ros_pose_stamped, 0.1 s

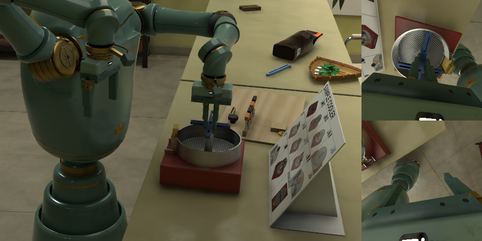R 280 -338 310, 0 0 -100, 0 -100 0, 110. L 465 -44 172, 0 0 -100, -97 -24 0, 14. Base. Camera 958 -1521 897, -33 84 -42, 92 39 5
right_pose: {position: {x: 0.2796, y: -0.3377, z: 0.3097}, orientation: {x: -1.000, y: -0.001, z: 0.001, w: 0.001}}
right_gripper: {position: 0.1100}
left_pose: {position: {x: 0.4648, y: -0.0438, z: 0.1721}, orientation: {x: -0.789, y: 0.615, z: 0.001, w: 0.001}}
left_gripper: {position: 0.0139}
base: {forward: 0.0000, left: 0.0000, turn_left: 0.000}

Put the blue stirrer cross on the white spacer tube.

right_pose: {position: {x: 0.2795, y: -0.3376, z: 0.3097}, orientation: {x: -1.000, y: -0.001, z: 0.001, w: 0.001}}
left_pose: {position: {x: 0.4639, y: -0.0436, z: 0.1696}, orientation: {x: -0.789, y: 0.615, z: 0.001, w: 0.001}}
left_gripper: {position: 0.0000}
base: {forward: 0.0000, left: -0.0001, turn_left: 0.000}
